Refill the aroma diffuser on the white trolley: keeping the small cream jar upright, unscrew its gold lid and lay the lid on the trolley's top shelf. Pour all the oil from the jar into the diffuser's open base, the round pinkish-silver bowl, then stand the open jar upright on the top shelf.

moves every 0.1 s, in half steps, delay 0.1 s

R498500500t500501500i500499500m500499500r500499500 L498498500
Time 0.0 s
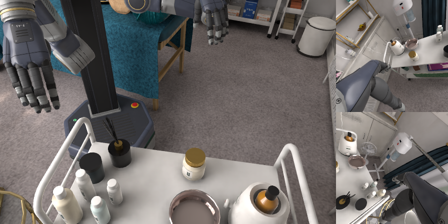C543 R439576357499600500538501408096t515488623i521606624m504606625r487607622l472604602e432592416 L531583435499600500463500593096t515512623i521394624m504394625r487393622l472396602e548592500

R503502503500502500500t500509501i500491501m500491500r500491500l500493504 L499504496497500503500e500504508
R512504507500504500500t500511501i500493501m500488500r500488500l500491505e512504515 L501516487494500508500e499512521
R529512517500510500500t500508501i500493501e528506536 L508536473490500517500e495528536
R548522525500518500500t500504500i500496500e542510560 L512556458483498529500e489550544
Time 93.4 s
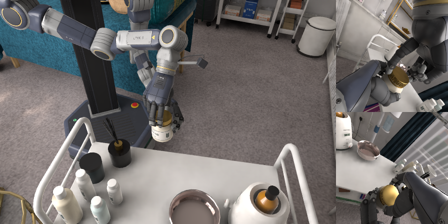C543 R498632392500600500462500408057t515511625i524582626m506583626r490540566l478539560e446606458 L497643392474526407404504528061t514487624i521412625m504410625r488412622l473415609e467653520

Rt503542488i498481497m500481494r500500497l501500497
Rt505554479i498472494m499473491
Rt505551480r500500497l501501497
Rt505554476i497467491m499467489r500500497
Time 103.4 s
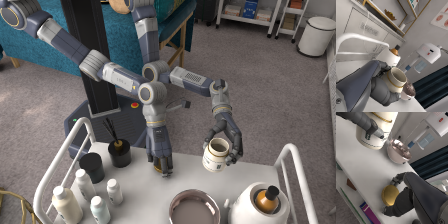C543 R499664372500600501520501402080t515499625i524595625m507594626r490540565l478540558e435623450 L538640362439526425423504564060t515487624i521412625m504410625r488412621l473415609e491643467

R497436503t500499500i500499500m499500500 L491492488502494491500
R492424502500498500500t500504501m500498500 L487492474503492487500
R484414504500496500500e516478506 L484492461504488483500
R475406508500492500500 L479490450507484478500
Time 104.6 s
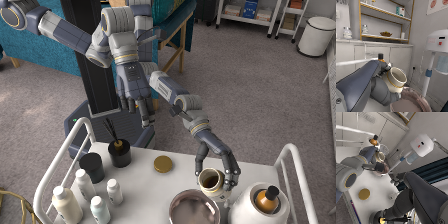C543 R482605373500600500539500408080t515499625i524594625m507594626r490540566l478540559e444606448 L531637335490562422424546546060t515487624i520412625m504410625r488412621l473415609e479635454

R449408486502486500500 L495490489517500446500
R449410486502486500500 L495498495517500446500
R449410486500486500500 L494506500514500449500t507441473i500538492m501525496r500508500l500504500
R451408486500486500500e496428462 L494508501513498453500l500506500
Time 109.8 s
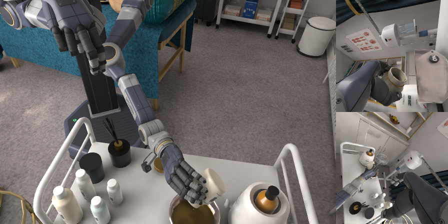C543 R460563366500600500558501419080t515499625i524594625m507594626r490540566l478540559e442574429 L524638331585523452532550580060t519487624i522413625m504412625r488414622l473422609e452611439

hold
hold
hold
hold
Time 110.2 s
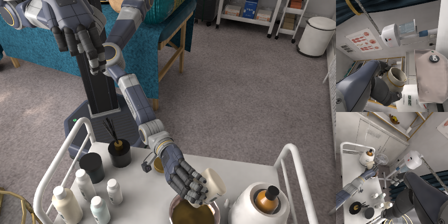C543 R460563366500600500558501419080t515499625i524594625m507594626r490540566l478540559e442574429 L524638331585523452532550580060t519487624i522413625m504412625r488414622l473422609e452611439

hold
hold
hold
hold
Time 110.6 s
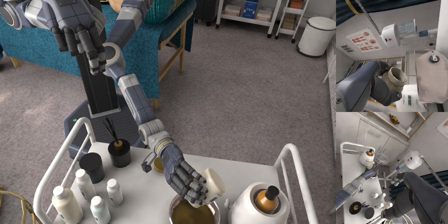C543 R460563366500600500558501419080t515499625i524594625m507594626r490540566l478540559e442574429 L524638331585522452532550580060t519487624i522413625m504412625r488414622l473422609e452611439

hold
hold
hold
hold
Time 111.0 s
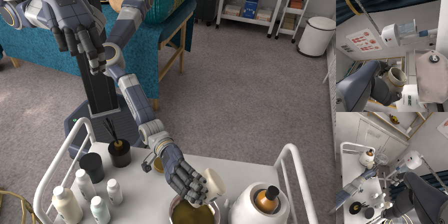C543 R460563366500600500558501419080t515499625i524594625m507594626r490540566l478540559e442574429 L524638331585522452532550580060t519487624i522413625m504412625r488414622l473422609e452611439

hold
hold
hold
hold
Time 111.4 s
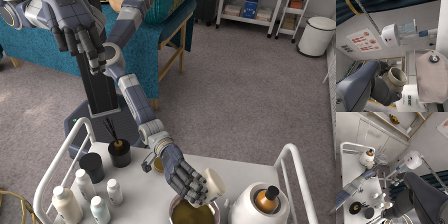C543 R460563366500600500558501419080t515499625i524594625m507594626r490540566l478540559e442574429 L524638331585522452532550580060t519487624i522413625m504412625r488414622l473422609e452611439

hold
hold
hold
hold
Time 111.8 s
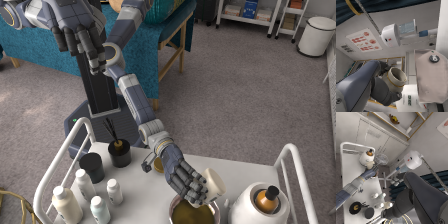C543 R460563366500600500558501419080t515499625i524594625m507594626r490540566l478540559e442574429 L524638331585522452532550580060t519487624i522413625m504412625r488414622l473422609e452611439

hold
hold
hold
hold
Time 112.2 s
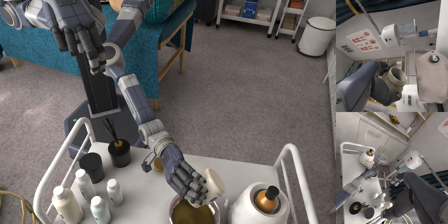C543 R460563366500600500558501419080t515499625i524594625m507594626r490540566l478540559e442574429 L524638331585522452532550580060t519487624i522413625m504412625r488414622l473422609e452611439

hold
hold
hold
hold
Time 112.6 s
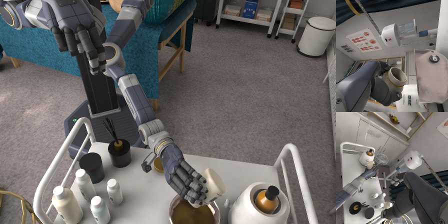C543 R460563366500600500558501419080t515499625i524594625m507594626r490540566l478540559e442574429 L524638331585522452532550580060t519487624i522413625m504412625r488414622l473422609e452611439

hold
hold
hold
hold
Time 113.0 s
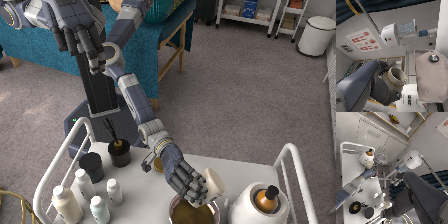C543 R460563366500600500558501419080t515499625i524594625m507594626r490540566l478540559e442574429 L524638331585522452532550580060t519487624i522413625m504412625r488414622l473422609e452611439

hold
hold
hold
hold
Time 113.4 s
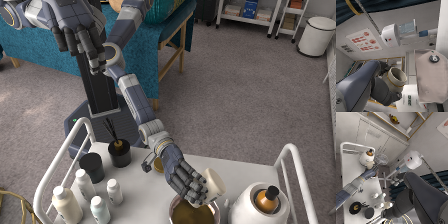C543 R460563366500600500558501419080t515499625i524594625m507594626r490540566l478540559e442574429 L524638331585522452532550580060t519487624i522413625m504412625r488414622l473422609e452611439

hold
hold
hold
hold
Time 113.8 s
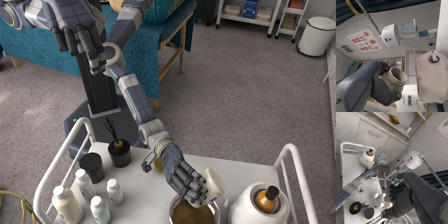C543 R460563366500600500558501419080t515499625i524594625m507594626r490540566l478540559e442574429 L524638331585522452532550580060t519487624i522413625m504412625r488414622l473422609e452611439

hold
hold
hold
hold
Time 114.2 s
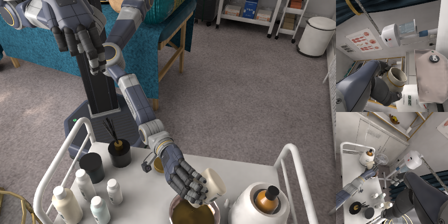C543 R460563366500600500558501419080t515499625i524594625m507594626r490540566l478540559e442574429 L524638331585522452532550580060t519487624i522413625m504412625r488414622l473422609e452611439

hold
hold
L503498503498500507500
L505498505494500518500
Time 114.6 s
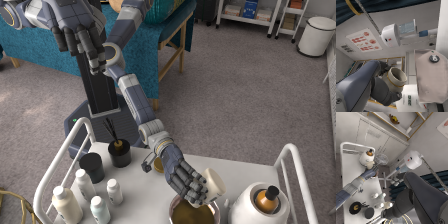C543 R460563366500600500558501419080t515499625i524594625m507594626r490540566l478540559e442574429 L524638331585523452531551580060t519487624i522413625m504412625r488414622l473422609e452611439

L512496507490500534500
L518498508487502547500
L523500509483502554500e506506500
L521500511483500556500
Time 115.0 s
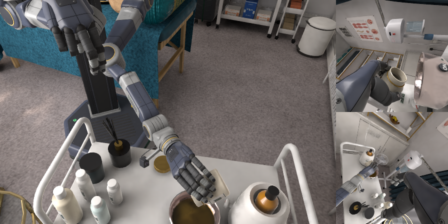C543 R460563366500600500558500419080t515499625i524594625m507594626r490540566l478540559e442574429 L527640332572545448512567574060t519487624i522413625m504412625r488414622l473422609e452612440

L517494508485498547500
L510492506488498534500
L508490506491500529500
L510490506490500527500e535558526
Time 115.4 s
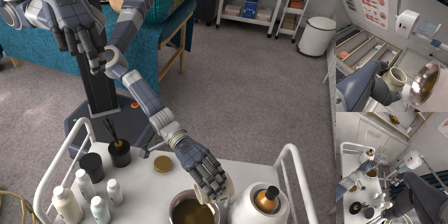C543 R460563366500600500558501419080t515499625i524594625m507594626r490540566l478540559e442574429 L530639333557560443490573567060t519487624i522413625m504412625r488414621l473422609e454617442

L514486505491500523500
R500500502 L505492505493502520500e562564534
L499494504492500518500e552544526
L499494504494500516500
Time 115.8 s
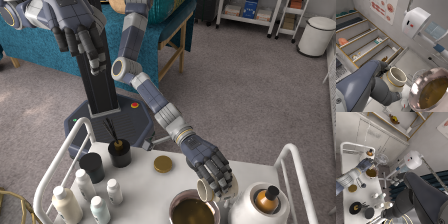C543 R460563366500600500558501419080t515499625i524594625m507594626r490540566l478540559e442575429 L531639333546565440477574563059t519487624i522413625m504412625r488414621l473422609e466630449

L501490504494502516500
L501490504494502516500
L503490505493500520500
L507488504488500536500
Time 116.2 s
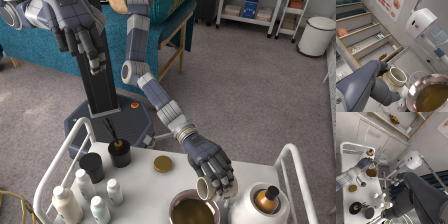C543 R460563366500600500558501419080t515499625i524594625m507594626r490540566l478540559e442575429 L531638333536568437467573559059t518487624i522413625m504412625r488414621l473422609e472634452

L508486506484500551500
L505488513482500558500
L500496523482500558500
L493508545482498558500
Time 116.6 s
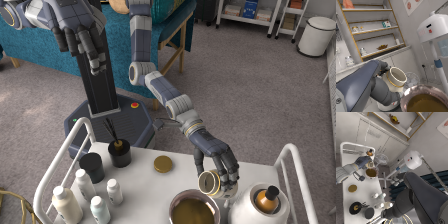C543 R460563366500600500558501419080t515499625i524594625m507594626r490540566l478540559e442575429 L532636336507568427438560550059t518487624i522414625m504412625r488414621l473422609e479636455

L488522567480498559500
L483528581480498559500
L482532585480496559500
L480536585480496559500
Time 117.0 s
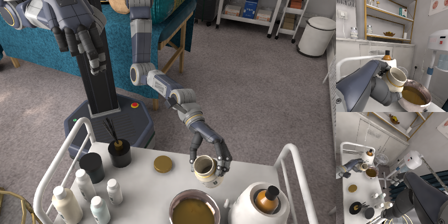C543 R460563366500600500558501419080t515499625i524594625m507594626r490540566l478540559e442574429 L527642352481553417415533541059t518487624i522414625m504412625r488414621l473422609e476646470

L481542581481496554500
L486550559487498538500
L492556533493498522500
L495548514497498511500
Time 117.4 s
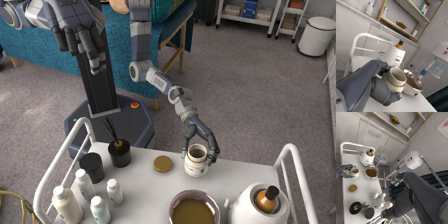C543 R460563366500600500558500419080t515499625i524594625m507594626r490540566l478540559e442574429 L524653365469536412407510536059t518487624i522414625m504412625r488414621l473422609e474652485

L497532505
L499518502
L500508502
hold
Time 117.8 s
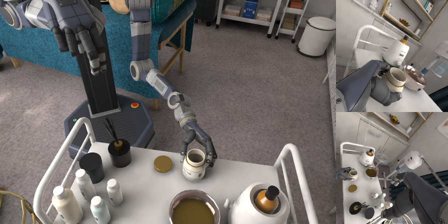C543 R460563366500600500558501419080t515499625i524594625m507594626r490540566l478540559e442575429 L523658365469535412407509536059t519487624i522414625m504412625r488414621l473422609e475652486

hold
hold
hold
hold
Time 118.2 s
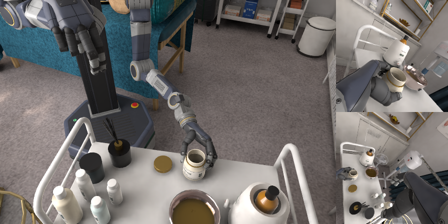C543 R460563366500600500558500419080t515499625i524594625m507594626r490540566l478540559e442575429 L524658365469535412407509536059t519487624i522414625m504412625r488414621l473422609e475652486

hold
hold
hold
hold
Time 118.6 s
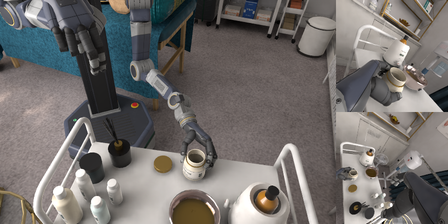C543 R460563366500600500558501419080t515499625i524594625m507594626r490540566l478540559e442575429 L524658365469535412407509536059t519487624i522414625m504412625r488414621l473422609e475652486

hold
hold
hold
hold
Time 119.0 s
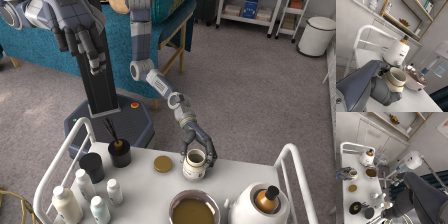C543 R460563366500600500558501419080t515499625i524594625m507594626r490540566l478540559e442575429 L524658365469535412407509536059t519487624i522414625m504412625r488414621l473422609e475652486

hold
L498500500t501457487i498525497m501516498r500505500
Lt500489499i499506500m500504500r500501500
Lt500501500i500499500m500499500r500499500l500499500
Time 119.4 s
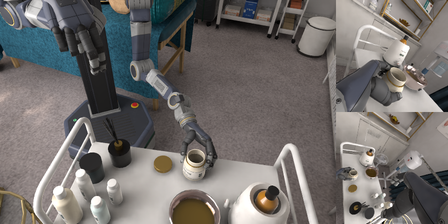C543 R460563366500600500558500419080t515499625i524594625m507594626r490540566l478540559e442575429 L524658365469535412407509536060t519487624i522413625m504411625r488414621l473422609e475652486

Lt500502500i500498500m500498500r500497500l500497500
Lt500502499i500497500m500497500r500496500l500496500
Lt499504499i500495500m500495500r500495500l500493500
L499498502t498517499i499486500m500487500r500488500l500485497
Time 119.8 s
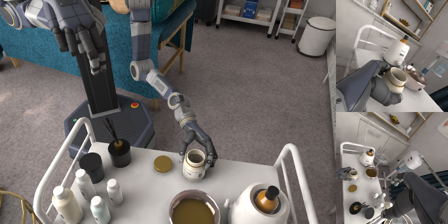C543 R460563366500600500558501419080t515499625i524594625m507594626r490540566l478540559e442575429 L524658365469535412407509536067t519491624i523410625m504409625r488410622l473418609e475652486

Lt497522499i499486499m500486500r500483500l499481494
Li499490499l499483493
Li499497499
Lt499501500l500497498
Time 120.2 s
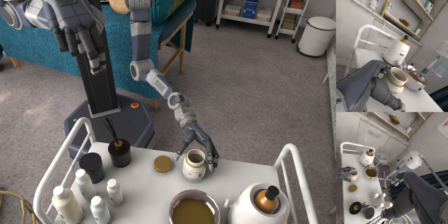C543 R460563366500600500558501419080t515499625i524594625m507594626r490540566l478540559e442575429 L523658365469535412407509536096t516513623i521395625m503394626r487393622l472396603e475652486

Ll500499500
L499498502
L502496510
L508494523
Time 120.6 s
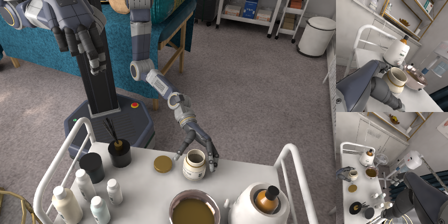C543 R460563366500600500558501419080t515499625i524594625m507594626r490540566l478540559e442575429 L524658366469535412407509536096t515512623i521394624m503394626r488393622l472396602e475653487

L515494542
L518490555
L523480566
L526470572
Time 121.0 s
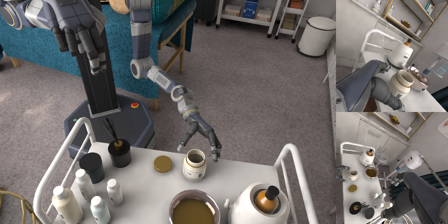C543 R460563366500600500558501419080t515499625i524594625m507594626r490540566l478540559e442575429 L528655378469535412407509536096t515512623i521394624m504394625r488393622l472396602e474654495

L526460570
L522458561
L515468544
L509480527
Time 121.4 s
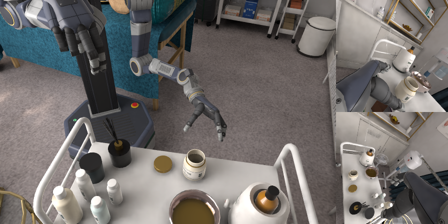C543 R460563366500600500558501419080t515499625i524594625m507594626r490540566l478540559e442575429 L533648391469535412407509536096t515512623i521394624m504394625r488393622l472396602e473654500

hold
hold
hold
hold
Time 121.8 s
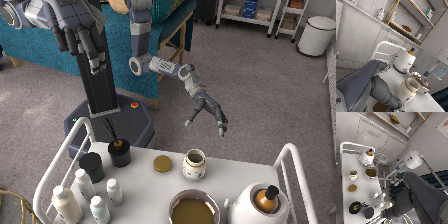C543 R460563366500600500558501419080t515499625i524594625m507594626r490540566l478540559e442575429 L534647392469535412407509536096t515512623i521394624m504394625r488393622l472396602e473654501

hold
hold
hold
hold
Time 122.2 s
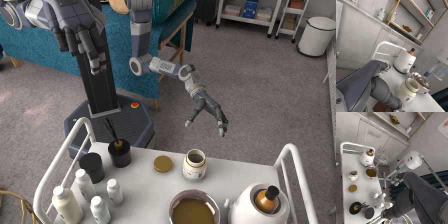C543 R460563366500600500558501419080t515499625i524594625m507594626r490540566l478540559e442575429 L534647392469535412407509536096t515512623i521394624m504394625r488393622l472396602e473654501

hold
hold
hold
hold
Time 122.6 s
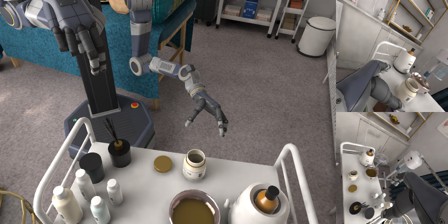C543 R460563366500600500558501419080t515499625i524594625m507594626r490540566l478540559e442575429 L534647392469535412407509536096t515512623i521394624m504394625r488393622l472396602e473654501

hold
hold
hold
hold
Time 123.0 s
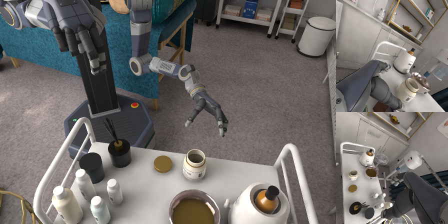C543 R460563366500600500558501419080t515499625i524594625m507594626r490540566l478540559e442575429 L534647392469535412407509536096t515512623i521394624m504394625r488393622l472396602e473654501

hold
hold
hold
hold
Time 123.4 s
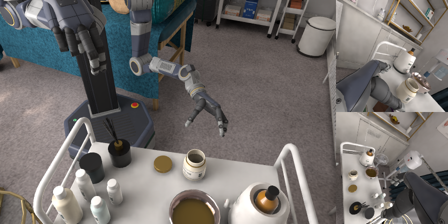C543 R460563366500600500558501419080t515499625i524594625m507594626r490540566l478540559e442575429 L534647392469535412407509536096t515512623i521394624m504394625r488393622l472396602e473654501

done
